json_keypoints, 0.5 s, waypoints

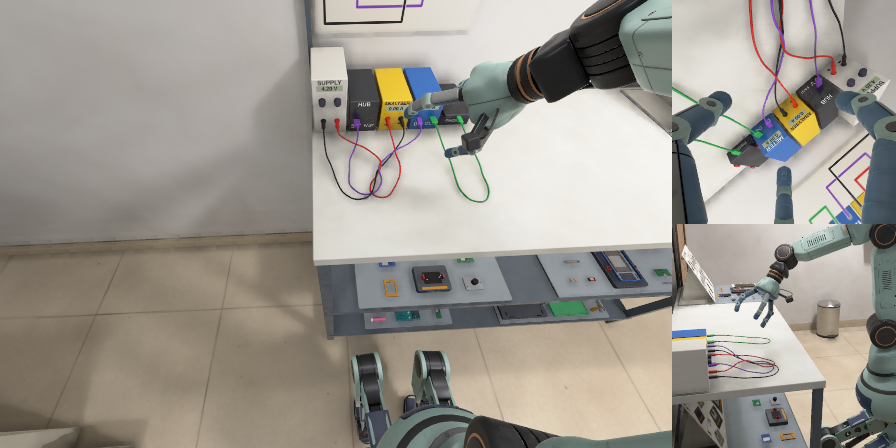R 488 -14 149, 57 32 -76, 66 37 65, 111, tips 0 -63 147, 55 32 147, -55 32 147. Base. Camera 74 205 451, 55 -4 -84, -7 -100 0
{"arm": {"points": [419.8, -51.8, 240.1, 444.4, -37.7, 106.5, 531.1, 10.6, 191.3], "thumb": [0.0, -63.4, 146.8], "index": [54.8, 31.6, 146.8], "middle": [-54.6, 31.8, 146.7]}, "base": [0.0, 0.0, 0.000]}

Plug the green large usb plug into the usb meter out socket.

{"done": true}
